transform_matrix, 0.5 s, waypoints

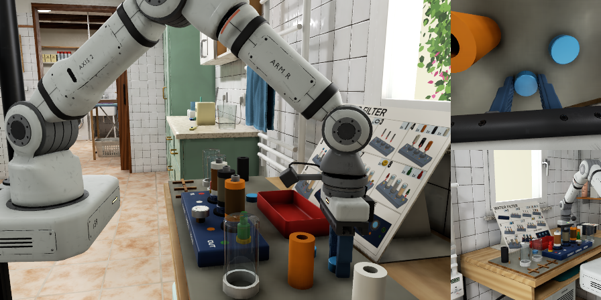R 632 -241 24, 0 0 -100, 10 100 0, 34. Base. Camera 421 -761 309, 4 98 -18, 100 -4 0
matrix: -0.995 0.097 0.003 0.632 0.097 0.995 -0.001 -0.241 -0.003 -0.001 -1.000 0.024; gripper: 0.034
base: 0.000 0.000 0.000

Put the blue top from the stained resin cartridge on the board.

matrix: -0.997 0.080 0.001 0.631 0.080 0.997 0.000 -0.240 -0.001 0.000 -1.000 0.027; gripper: 0.049
base: 0.000 0.000 0.001
